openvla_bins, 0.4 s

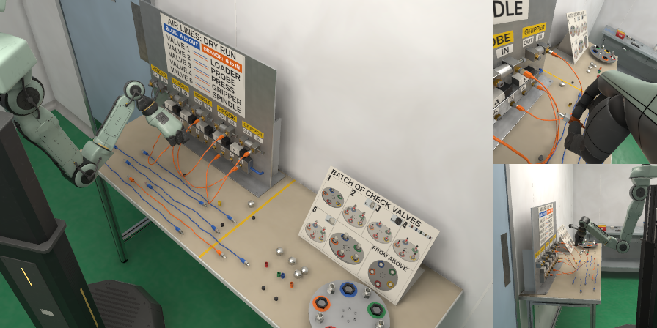R -259 -89 1860, 16 57 80, 75 46 -47, 0, tips 22 42 129, 25 67 131, 8 54 76, -13 52 68. Base. Camera 1464, 0 -71 -70

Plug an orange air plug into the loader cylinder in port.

113 66 156 128 96 99 0 128 128 128 128 128 128 128 128 127 128 128 128 128 128 128
